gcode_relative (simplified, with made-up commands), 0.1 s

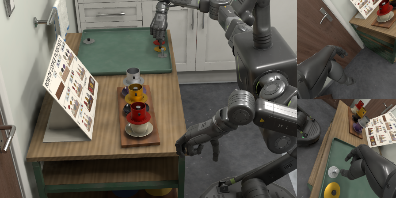R 350 -627 98, 0 1 -100, 35 94 1, 16, tips 15 25 125, 15 68 125, 7 44 74, -10 40 66, -21 39 60. L 355 421 246, 0 -1 -100, -94 34 0, 80, tips 15 1 125, 24 -94 125, 6 -95 125, -10 -40 66, -21 -39 59. Base. Camera 564 1388 1099, -6 -83 -56, -100 8 -2

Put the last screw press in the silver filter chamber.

T1 G91 G1 X-1.9 Y-2.4 Z-6.1 A0.0 B0.0 C1.5 S15.5
T2 G91 G1 X0.0 Y0.0 Z0.0 A0.0 B0.0 C0.0 S80.2
